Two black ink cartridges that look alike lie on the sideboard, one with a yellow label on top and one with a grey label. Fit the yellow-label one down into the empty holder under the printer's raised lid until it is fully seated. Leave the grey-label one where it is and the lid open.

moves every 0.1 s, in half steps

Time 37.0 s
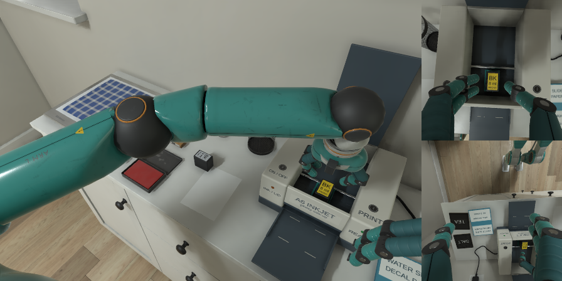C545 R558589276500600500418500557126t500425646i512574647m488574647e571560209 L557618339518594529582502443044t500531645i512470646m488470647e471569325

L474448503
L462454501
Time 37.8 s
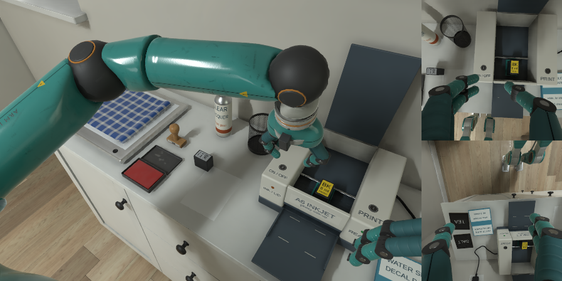C545 R558589276500600500418500557126t500425646i512574647m488574647e571560208 L534603340519594529582502443044t500531645i512470646m488470647e454557345

L435492508
L434496510498500499500
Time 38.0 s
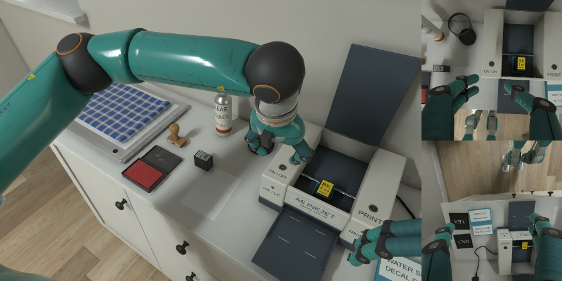C545 R558589276500600500418500557126t500425646i512574647m488574647e571560208 L527602341519594529582501443044t500531645i512470646m488470647e448555350

L434498510
L436496510
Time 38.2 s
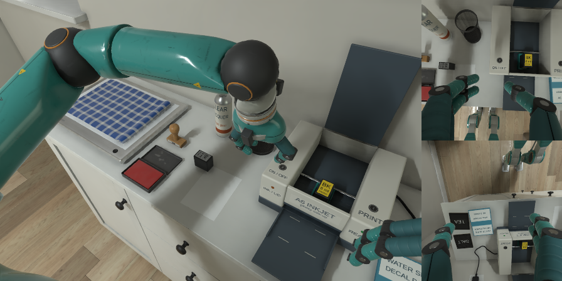C545 R558589276500600500418500557126t500425646i512574647m488574647e571560208 L520602342519594528582501442044t500531645i512470646m488470647e442555354

L439496509
L443498508
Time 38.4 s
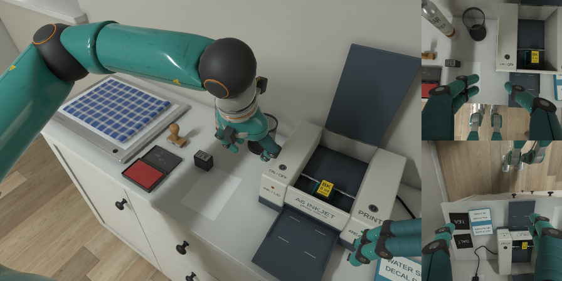C545 R558589276500600500418500557126t500425646i512574647m488574647e571560208 L513602343519594528582501442044t500531645i512470646m488470647e436554357

L447498509
L452496508
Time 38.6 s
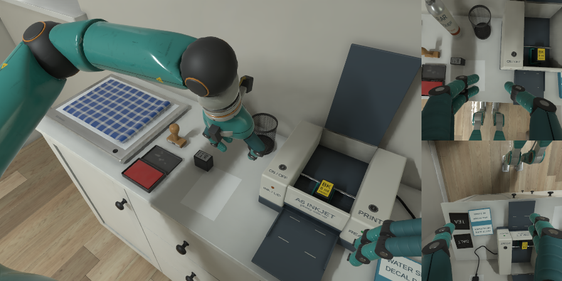C545 R558589276500600500418500557126t500425646i512574647m488574647e571560208 L509601344519594528582501443044t500531645i512470646m488470647e431554360

L455496505498500499500
L459498504
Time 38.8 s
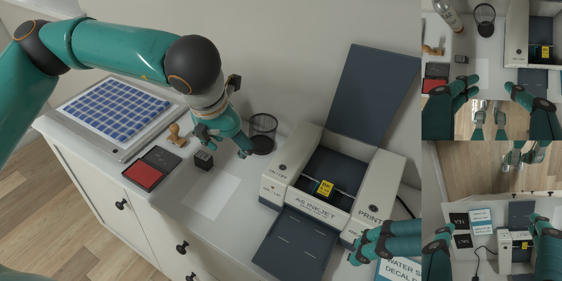C545 R558589276500600500418500557126t500425646i512574647m488574647e571560209 L503601345520594528582500442044t500531645i512470646m488470647e426554362

L463498506
L471498506
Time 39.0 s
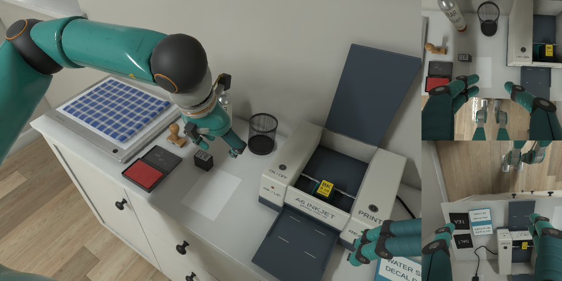C545 R558589276500600500418500557126t500425646i512574647m488574647e571560209 L499601345520594528582500442044t500531645i512470646m488470647e422554363

L480498504
L489498501
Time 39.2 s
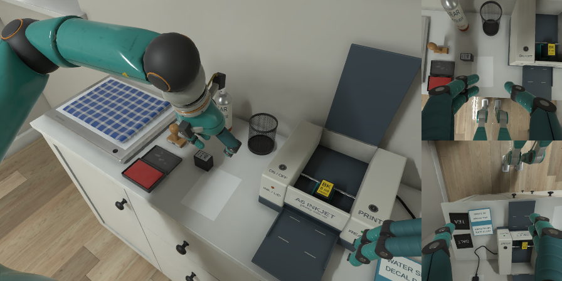C545 R558589276500600500418500557126t500425646i512574647m488574647e571560209 L498600346520594528582500443044t500531645i512470646m488470647e420554364

hold
L500500500
